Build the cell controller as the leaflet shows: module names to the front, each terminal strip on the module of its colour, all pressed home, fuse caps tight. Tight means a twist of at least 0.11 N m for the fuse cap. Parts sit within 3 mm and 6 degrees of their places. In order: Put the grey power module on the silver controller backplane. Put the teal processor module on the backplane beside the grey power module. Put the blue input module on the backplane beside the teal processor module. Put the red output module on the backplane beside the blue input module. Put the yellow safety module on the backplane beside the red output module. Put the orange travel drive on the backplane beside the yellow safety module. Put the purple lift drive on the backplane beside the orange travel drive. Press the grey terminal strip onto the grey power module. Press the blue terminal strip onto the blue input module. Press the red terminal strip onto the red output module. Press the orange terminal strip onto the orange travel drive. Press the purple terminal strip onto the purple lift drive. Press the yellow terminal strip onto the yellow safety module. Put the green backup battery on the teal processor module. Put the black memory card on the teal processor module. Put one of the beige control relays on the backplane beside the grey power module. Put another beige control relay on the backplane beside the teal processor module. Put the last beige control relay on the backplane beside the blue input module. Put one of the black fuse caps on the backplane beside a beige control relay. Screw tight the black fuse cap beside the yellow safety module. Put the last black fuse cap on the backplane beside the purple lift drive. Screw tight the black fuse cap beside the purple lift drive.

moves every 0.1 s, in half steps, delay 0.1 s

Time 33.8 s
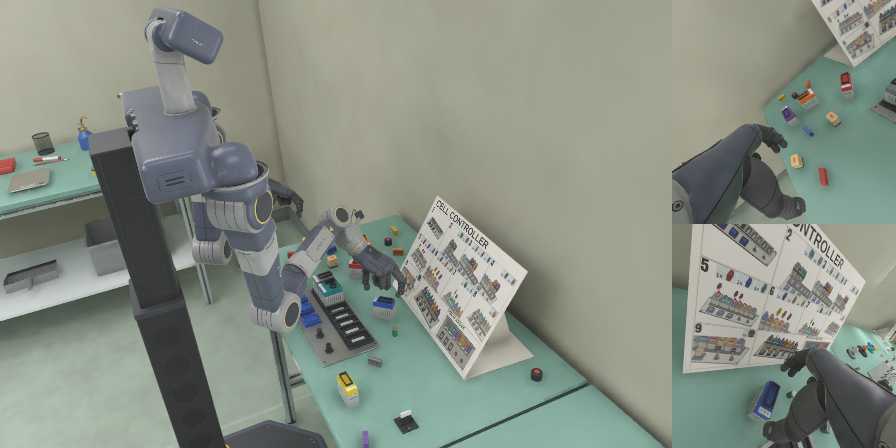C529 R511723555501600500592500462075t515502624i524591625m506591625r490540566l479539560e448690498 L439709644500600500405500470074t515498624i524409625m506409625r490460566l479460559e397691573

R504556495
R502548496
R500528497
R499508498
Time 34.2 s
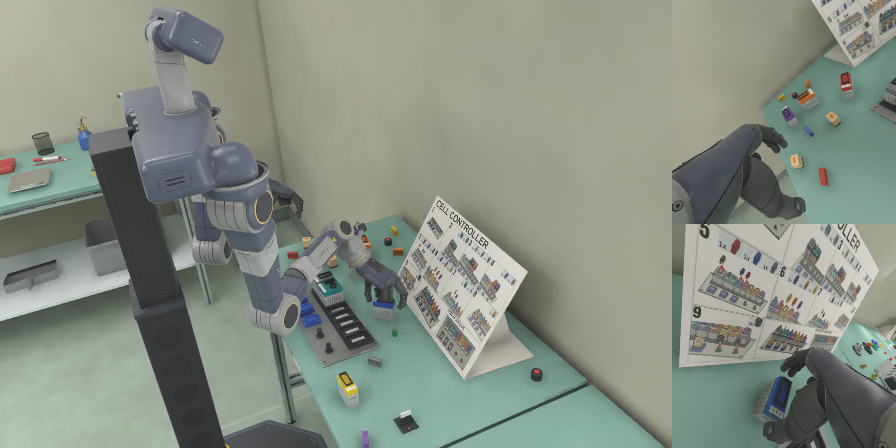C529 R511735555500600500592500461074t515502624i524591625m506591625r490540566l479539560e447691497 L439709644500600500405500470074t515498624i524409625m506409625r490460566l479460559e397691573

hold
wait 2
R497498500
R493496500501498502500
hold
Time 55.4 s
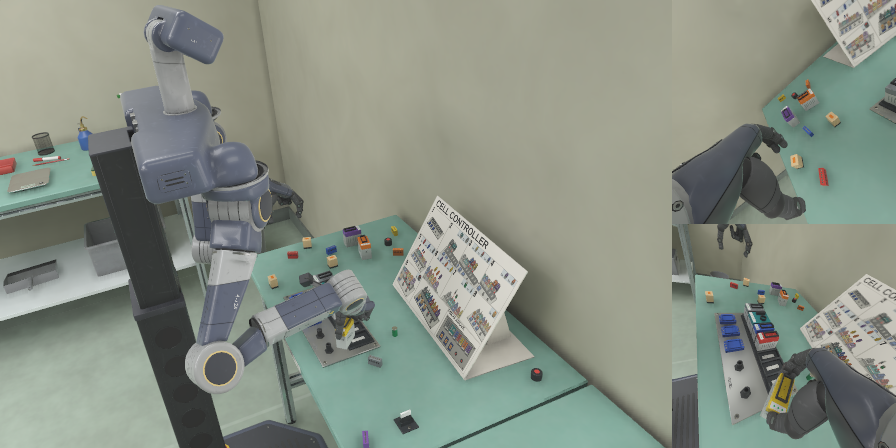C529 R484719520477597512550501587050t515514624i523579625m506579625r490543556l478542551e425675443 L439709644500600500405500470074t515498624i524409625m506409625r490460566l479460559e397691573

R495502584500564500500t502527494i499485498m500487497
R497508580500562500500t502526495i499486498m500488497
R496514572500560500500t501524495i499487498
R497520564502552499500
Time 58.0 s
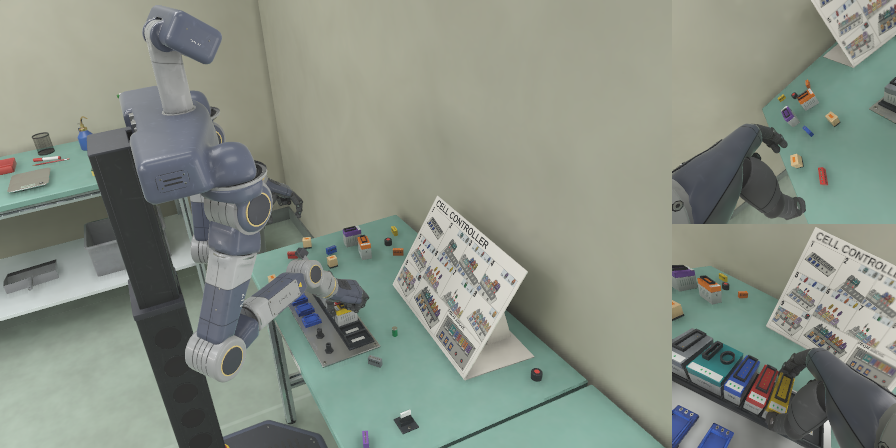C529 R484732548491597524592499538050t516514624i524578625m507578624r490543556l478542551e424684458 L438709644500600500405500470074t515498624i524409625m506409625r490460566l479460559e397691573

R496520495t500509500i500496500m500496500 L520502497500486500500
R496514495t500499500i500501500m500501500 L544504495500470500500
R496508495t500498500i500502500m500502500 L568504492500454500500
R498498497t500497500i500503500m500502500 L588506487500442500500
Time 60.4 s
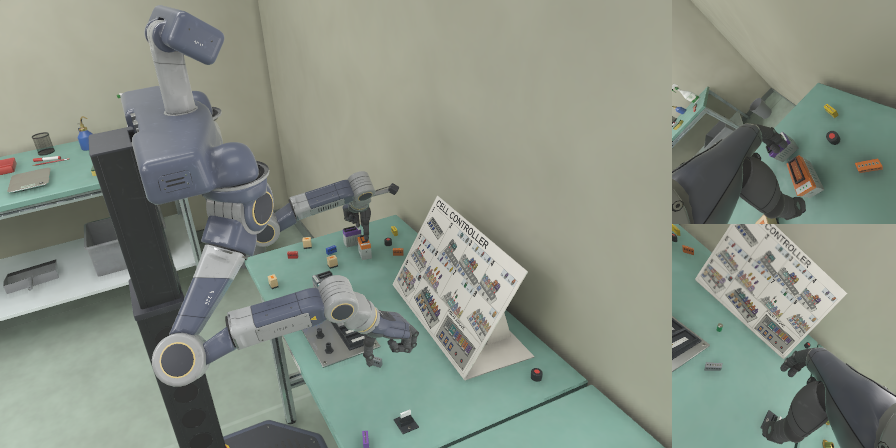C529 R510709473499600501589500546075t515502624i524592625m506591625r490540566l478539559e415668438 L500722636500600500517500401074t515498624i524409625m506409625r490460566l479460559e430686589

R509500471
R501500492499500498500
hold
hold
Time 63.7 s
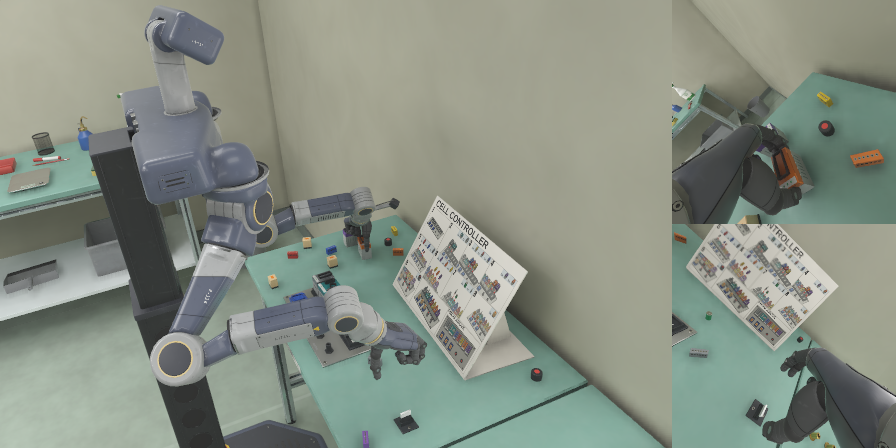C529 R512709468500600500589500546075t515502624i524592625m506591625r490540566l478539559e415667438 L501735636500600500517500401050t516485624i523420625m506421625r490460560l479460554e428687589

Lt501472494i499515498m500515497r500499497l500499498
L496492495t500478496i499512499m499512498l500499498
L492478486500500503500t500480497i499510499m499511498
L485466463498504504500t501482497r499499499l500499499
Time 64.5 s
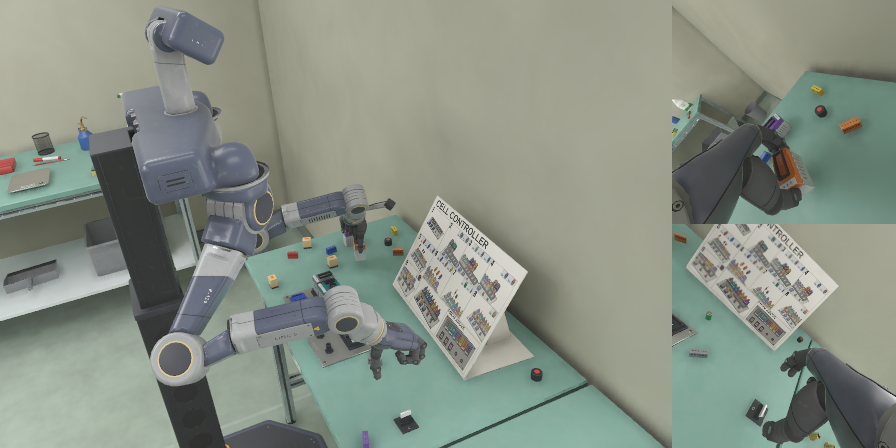C529 R512709468500600500589500546075t515502624i524592625m506591625r490540566l478539559e415667438 L495724617496600498499498400050t515486624i524421626m506421625r490458556l478458551e420690585

L482464399500550500500r500499499
L484466397500550497500t502469493i499515498m499516496
L485468399499548496500
L485468399499548496500t502470493i498514498m499515496
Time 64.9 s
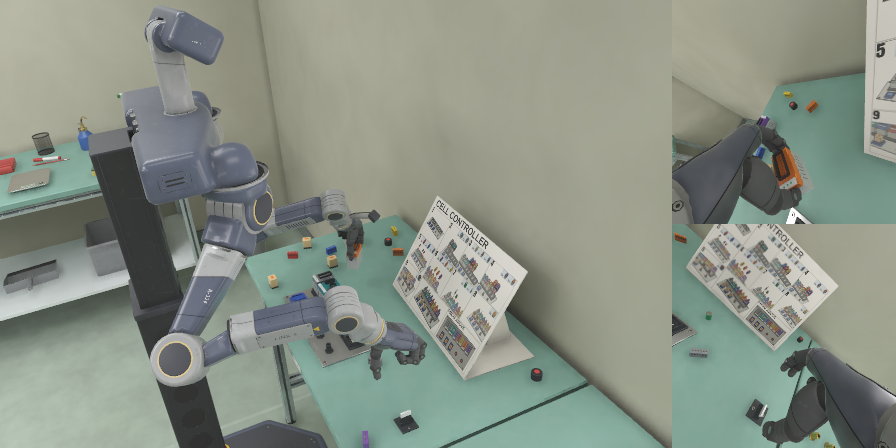C529 R512709468500600500589500546075t515502624i524592625m506591625r490540566l478539559e415667438 L492717595498600500463499407050t515486625i524421626m506421625r490457556l478458551e410691583

L487468398499550496500t502472494i499513498m499514496
L487472395498548494500t502474495i499512498m500513497
L487476395496548495500t502475495
L489482394498548497500
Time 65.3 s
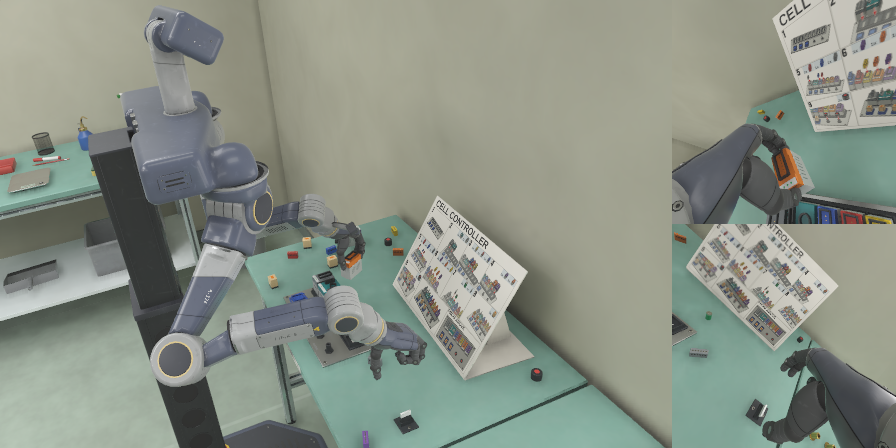C529 R512709468500600500589500546075t515502624i524592625m506591625r490540566l478539559e415667438 L490711572501600500432501427050t515486624i524421625m507421625r490457556l478458551e406692584

L489488394499546498500t502476495i499511498m499512497
L492498394499546498500
L493512396498546501500
L495534412500536503500t501472494i499513498m500514496
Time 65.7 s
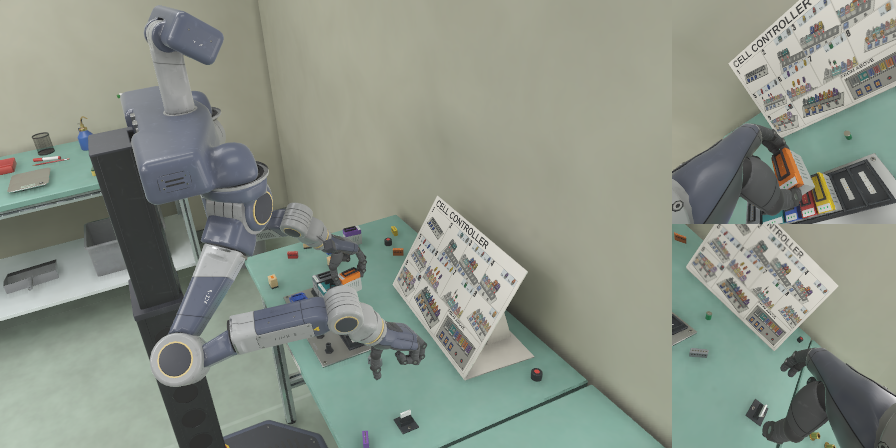C529 R512709468500600500589500546075t515502624i524592625m506591625r490540566l478539559e415667438 L488710551502600499413501451051t516486624i524421625m506421625r490457556l478458551e407692584

L498558437500518503500t502471493i499514498m500515496
L498568464t502470493
L496562488500500500500
L496542501t501471494
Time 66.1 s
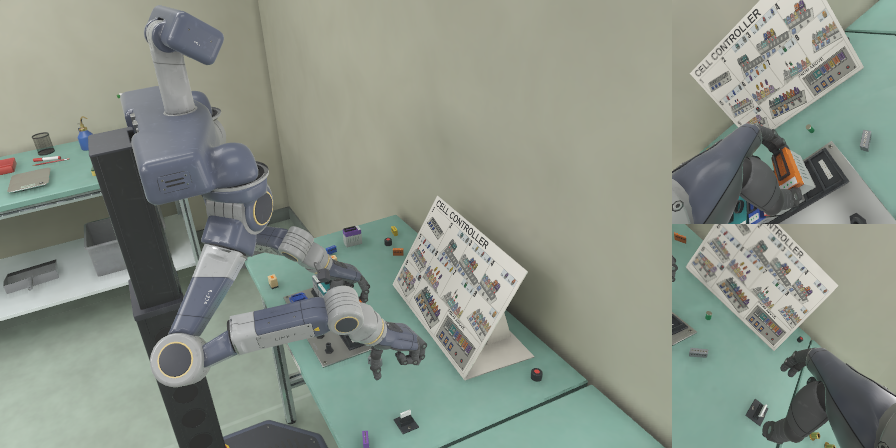C529 R512709468500600500589500546075t515502624i524592625m506591625r490540566l478539559e415667438 L488724539500600500407500463050t516486624i524421625m506421625r490457556l478458551e408691583

L495518504
Lt501473494i499513498m499514496
hold
Lt501475495i499512499m500513497
hold
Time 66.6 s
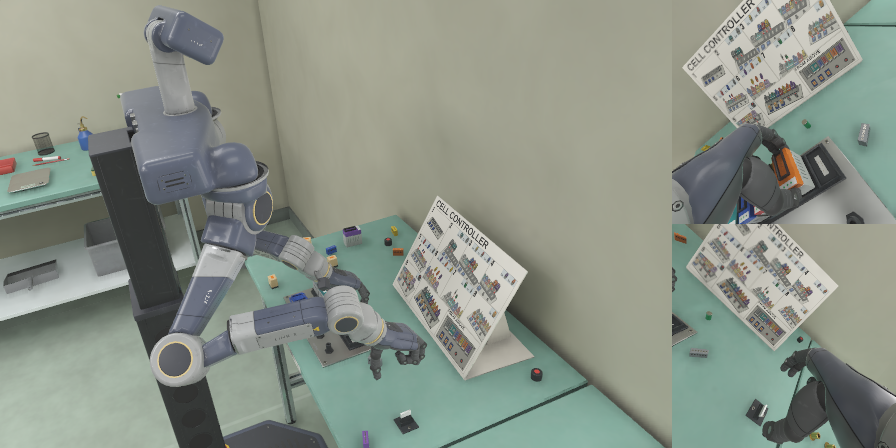C529 R512709468500600500589500546075t515502624i524592625m506591625r490540566l478539559e415667438 L487727539500600500407500462050t515486624i524421625m506421625r490457556l478458551e407691584

L498498501
hold
hold
L500504503
L502512503
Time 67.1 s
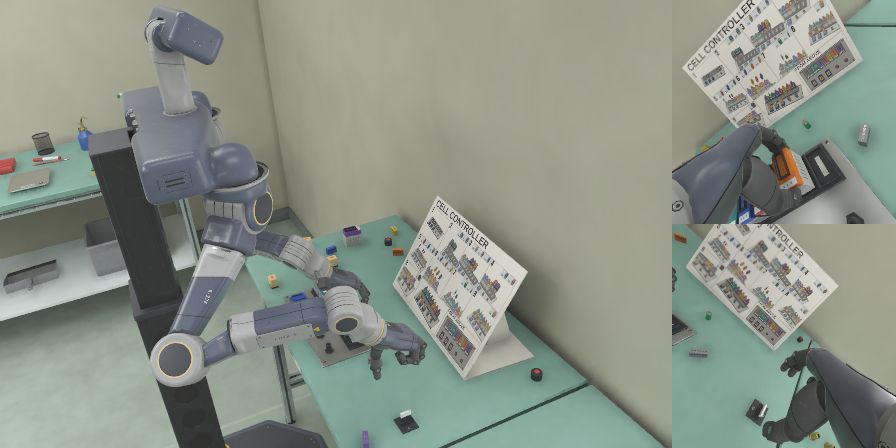C529 R512709468500600500589500546075t515502624i524592625m506591625r490540566l478539559e415667438 L488727539500600500407500462050t515486624i524421626m507421625r490457556l478458551e407691584

L501514502
L498514501
L497514502
L498516504
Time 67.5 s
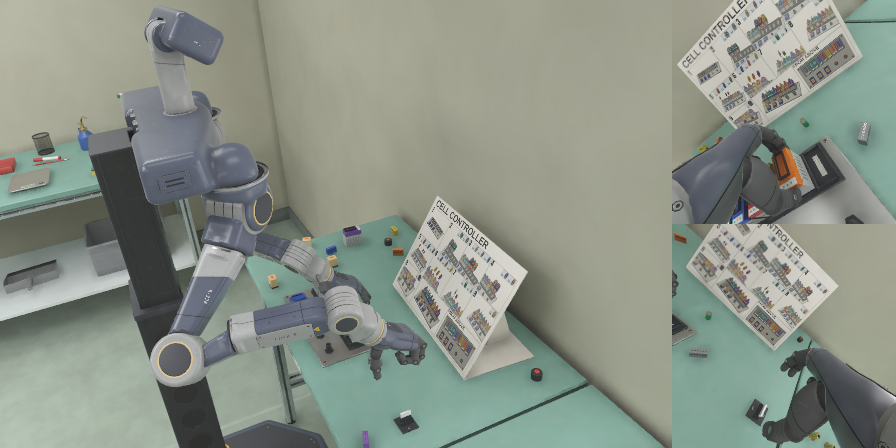C529 R512709468500600500589500546075t515502624i524592625m506591625r490540566l478539559e415667438 L488730539500600500407500462050t515486624i524421626m507421625r490457556l478458551e407691584

L500518503
L498522504501498502500t502473495i499512498
L498528504
L496530505t503470494i499512498m499514497
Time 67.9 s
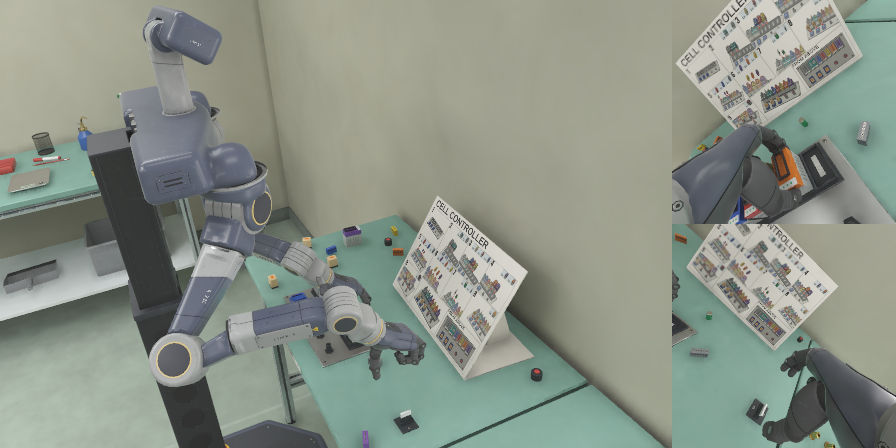C529 R512709468500600500589500546075t515502624i524592625m506591625r490540566l478539559e415667438 L488732539500600500408500462050t515487624i524422625m507422625r490457556l478458551e407691584

L496526505t502469494i499514498
Lt503468493
Lt503467493m500514497
hold
L497522502t502475496i499511499m500511498
L497518502t501491500i500504500m500504500
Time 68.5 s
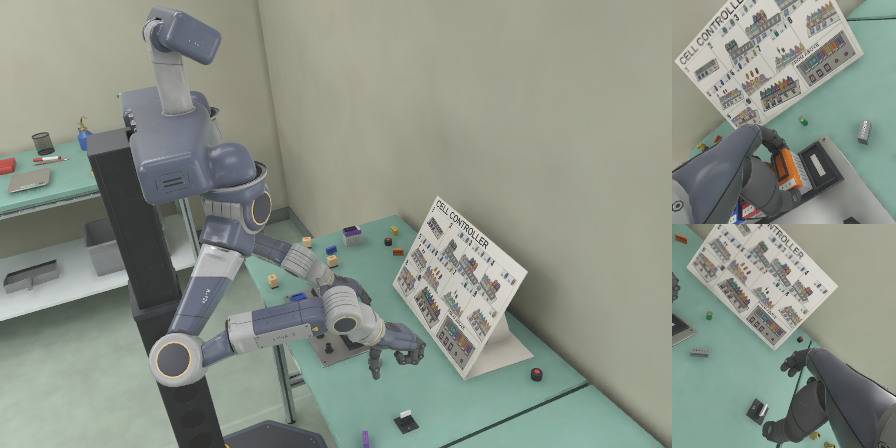C529 R511709468500600500589500546075t515502624i524592625m506591625r490540566l478539559e415667438 L488732539501600500408500461050t514487624i523422625m506422624r490457556l478458551e407691584

L497512502t500501500i500499500m500499500
L497506502t500502500i500498500m500498500
L497498502t500503500i500497500m500497500
L497492502t500503500i500496500m500496500
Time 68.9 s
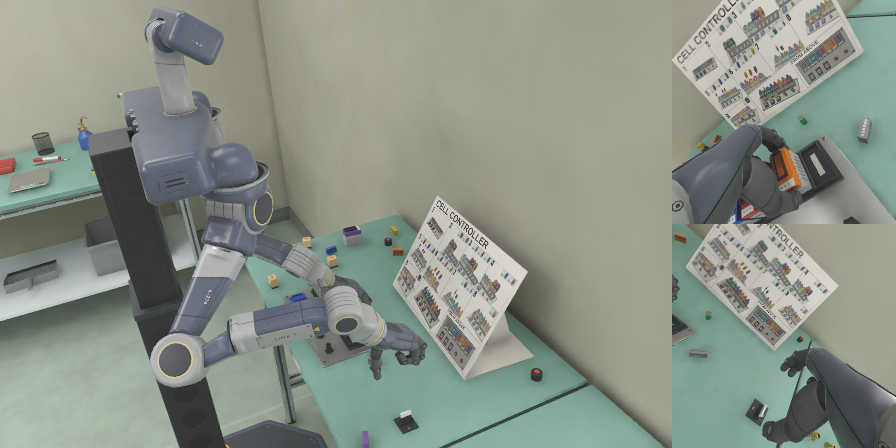C529 R512709468500600500589500546075t515502624i524592625m506591625r490540566l478539559e415667438 L488733539499600500408499462056t514490624i523420625m506420625r490457556l478458551e407692584

L497486502t501509500i500489500m500489500r500500503l501502503
L496468505t501507500r500501504l500501503
L499450516r500502507l500501504
L502446550501502502500r500501504l500501502
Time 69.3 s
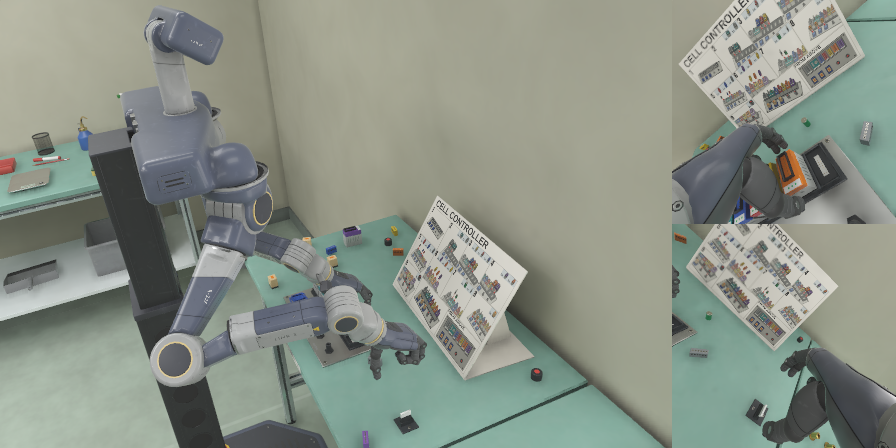C529 R512709468500600500589500546075t515502624i524592625m506591625r490540566l478539559e415667438 L488726541500600500408500462074t515498624i523409625m506409625r490459560l478459554e407692584

L501454586504502502500m500499501r500499503l500500502
L500464604507502502500r500500502l501502503
L499472610507502502500
L500478612507504502500r500500502l501501503
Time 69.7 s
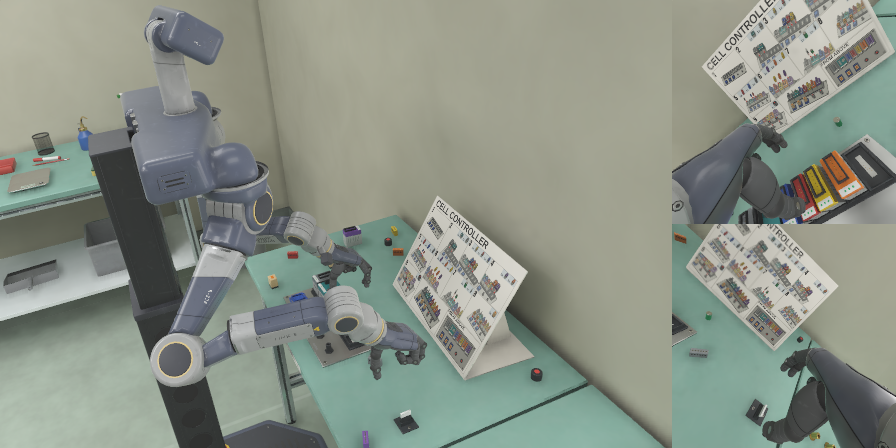C529 R512709468500600500589500546075t515502624i524592625m506591625r490540566l478539559e415667438 L489718562498600504407499463075t515498624i523409625m506408626r490459564l479461558e399692585

L502482610508504501500r500500502
L502484610508502501500r500501501
L501486609507502502500r500501501
L502490610508502501500
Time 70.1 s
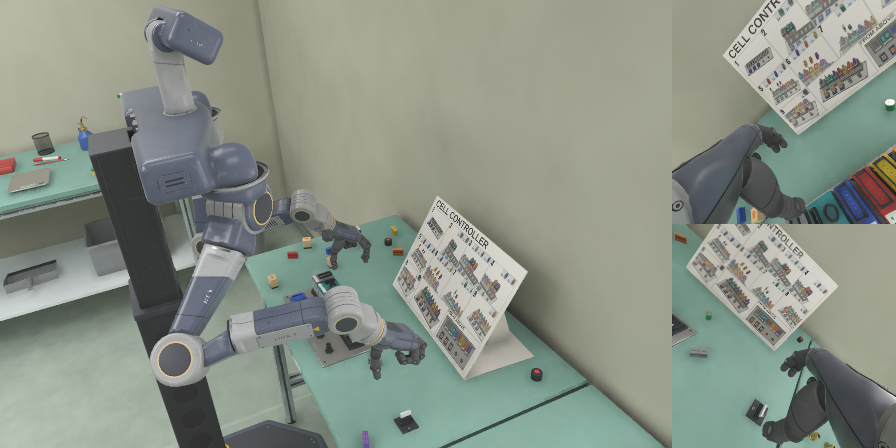C529 R512709468500600500589500546075t515502624i524592625m506591625r490540566l478539559e415667438 L489714586496600509406499465075t515498624i523409625m506408626r490460566l479461560e394691583

L503494612508504501500
L503498612508504504500
L503500612508502501500
L502504613508502501500
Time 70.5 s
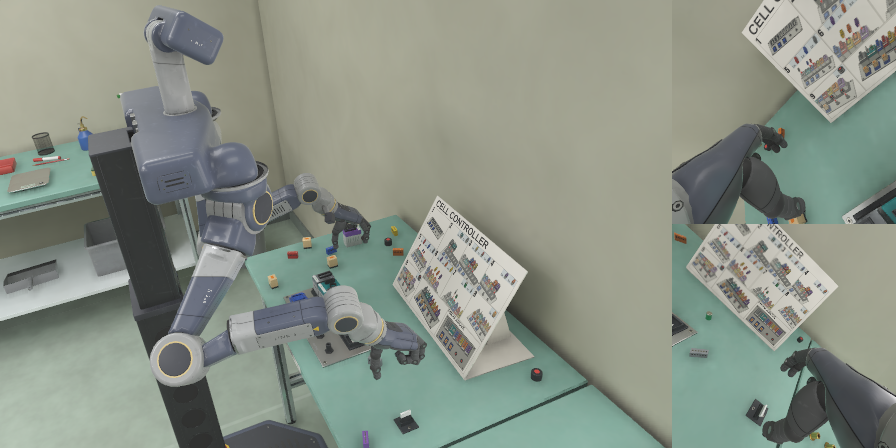C529 R512709468500600500589500546075t515502624i524592625m506591625r490540566l478539559e415667438 L491714611495599515405500468075t515498624i523409625m506408626r490460566l479461560e398691581

L500506612508502501500
L502510610508502501500
L500516607508504501500
L500524604508504501500
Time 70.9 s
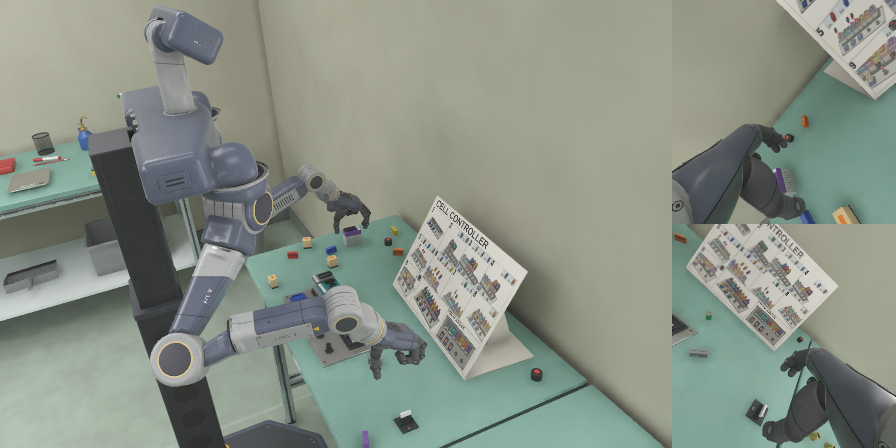C529 R512709468500600500589500546075t515502624i524592625m506591625r490540566l478539559e415667438 L491716635493598520405500470075t515498624i523409625m506408626r490460566l479461560e406692583

L500528597508502501500
L500528577
L498524554503500500500
L497514527
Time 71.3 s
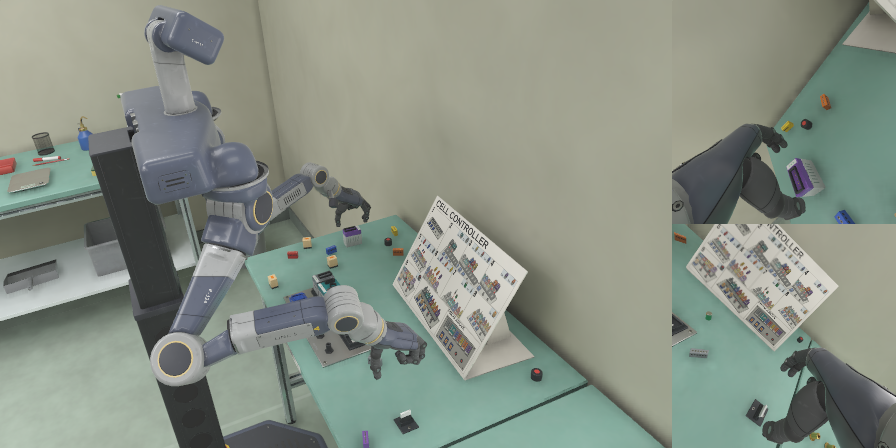C529 R512709468500600500589500546075t515502624i524592625m506591625r490540566l478539559e415667438 L491722652492597524404500471075t515498624i523409625m506408626r490460566l479461560e413691587

L499504508
hold
L499498498502500499500
hold
